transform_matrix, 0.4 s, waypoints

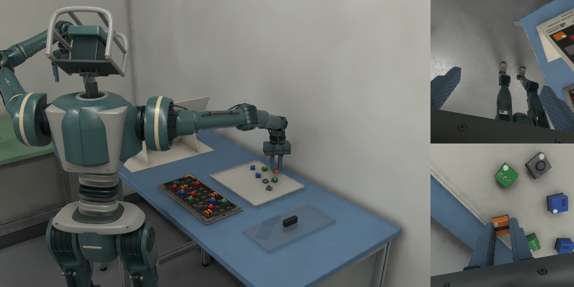R 461 -626 37, 0 -1 -100, -20 98 -1, 20. L 480 250 407, 0 0 -100, 0 -100 0, 110. Base. Camera -1312 -495 910, 92 7 -40, 8 -100 0
right matrix: -0.979 -0.203 0.000 0.461 -0.203 0.979 -0.005 -0.626 0.001 -0.005 -1.000 0.037; gripper: 0.020
left matrix: 1.000 0.001 0.000 0.480 0.001 -1.000 0.000 0.250 0.000 0.000 -1.000 0.407; gripper: 0.110
base: 0.000 0.000 0.000

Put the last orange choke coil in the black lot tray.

right matrix: -0.901 -0.433 -0.005 0.449 -0.433 0.901 -0.007 -0.597 0.008 -0.004 -1.000 0.067; gripper: 0.016
left matrix: 1.000 0.001 0.001 0.479 0.001 -1.000 0.000 0.251 0.001 0.000 -1.000 0.408
